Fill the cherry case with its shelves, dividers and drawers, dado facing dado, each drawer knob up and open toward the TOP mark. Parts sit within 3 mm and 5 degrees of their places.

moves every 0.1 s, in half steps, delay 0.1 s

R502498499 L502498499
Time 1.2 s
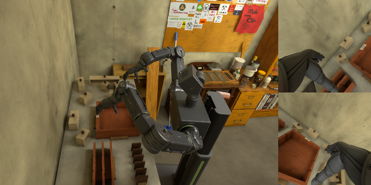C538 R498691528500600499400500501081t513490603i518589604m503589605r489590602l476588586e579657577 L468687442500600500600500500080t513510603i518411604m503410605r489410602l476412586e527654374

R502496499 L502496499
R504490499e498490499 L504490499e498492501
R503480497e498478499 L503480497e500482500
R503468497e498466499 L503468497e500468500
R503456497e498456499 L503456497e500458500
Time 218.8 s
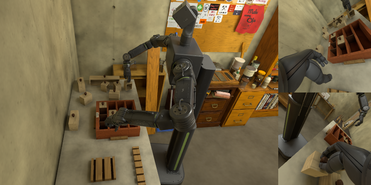C538 R492741604501600500517500401010t513529604i520551605m506551605r492535548l482534543e547660642 L477714438500600500567500425030t512482604i520440605m505439605r491466556l482467550e554640393

R502406501t501511496m499494497
R502416501t501513496i499493498m499493497
R502432501499500498500r499501499
R502448499
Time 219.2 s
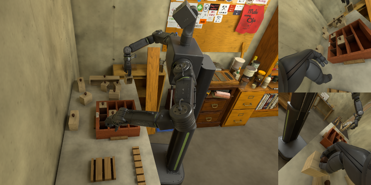C538 R492726604500600500517500401009t513529604i520551605m505551604r492535547l482535542e550652645 L477714438500600500567500425030t512482604i520440605m505439605r491466556l482467550e553640393

R502468499i499492498
R502484499
hold
hold
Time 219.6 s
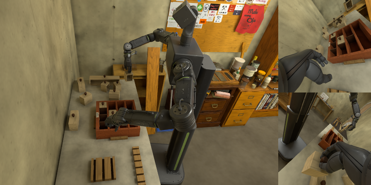C538 R492719604501600500516500401008t512529604i520550605m504550604r491536547l482535542e551650646 L477714438500600500567500425030t512482604i520440605m505439605r491466556l482467550e553640393

Rt502514495i498492497m500494498
hold
hold
R498498486500512500500
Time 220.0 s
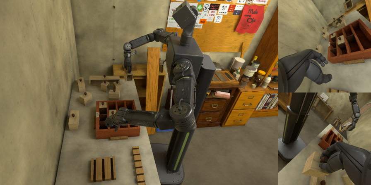C538 R492719604501600500517500401008t512530604i520550605m504549604r491536547l482535542e551650646 L477714438500600500567500425030t512482604i520440605m505439605r491466556l482467550e553640393

R491498471500524500500
R483498449500542500500
R475498432500556500500
R469498417499568498500
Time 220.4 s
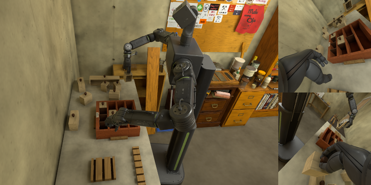C538 R490719599502600500501500400008t512530604i520550605m504549604r491536547l482535542e551650646 L477714438500600500567500425030t512482604i520440605m505439605r491466556l482467550e553640393

R464498408499576498500
R462498403500580500500
R461498399498582501500
R460496395496582501500
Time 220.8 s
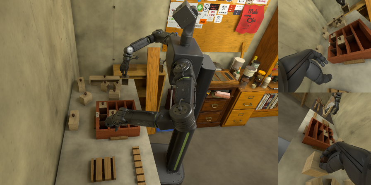C538 R485719586504600501465502407008t512530604i520550605m504549604r491536547l482535542e549652645 L477714438500600500567500425030t512482604i520440605m505439605r491466556l482467550e553640393

R459496393496582501500
R457496385497584503500
R453496378497584503500e426584426
R446496370497582503500
